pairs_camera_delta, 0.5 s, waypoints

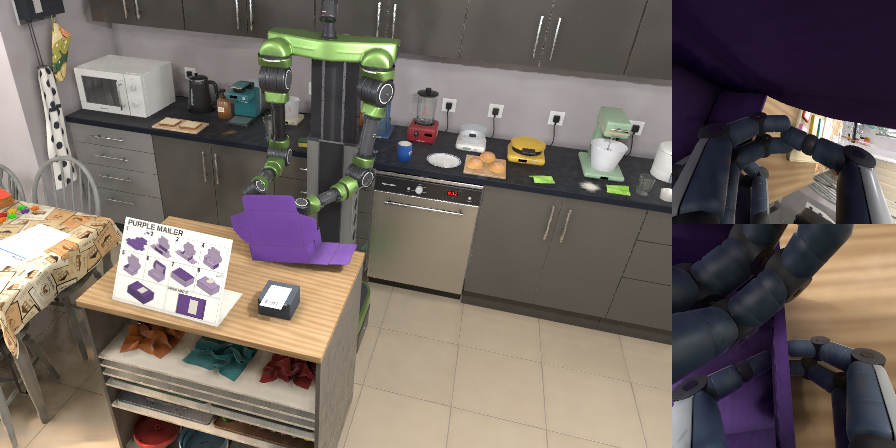R -319 91 2196, -20 98 -5, -96 -18 22, 7, tips 0 -18 128, 12 10 126, -12 2 130. L -350 44 2116, -73 68 -4, -59 -67 -44, 0, tips 0 5 128, 12 -3 130, -12 3 127. Base. Camera 1249, 4 -85 -52

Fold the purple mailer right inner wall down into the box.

R: position x=-1 y=+3 z=+1 rotation rx=+0.0 ry=+0.2 rz=-0.2 grip=-6 thumb thumb_x=+0 thumb_y=+13 thumb_z=-7 index index_x=+0 index_y=-3 index_z=-1 middle middle_x=+0 middle_y=-16 middle_z=-11 | L: position x=-2 y=-4 z=-2 rotation rx=-0.4 ry=-0.1 rz=+0.5 grip=+1 thumb thumb_x=+0 thumb_y=-6 thumb_z=-3 index index_x=+0 index_y=+3 index_z=-1 middle middle_x=+0 middle_y=-3 middle_z=+1 | base forward=+0 left=+0 turn_left=+0.0
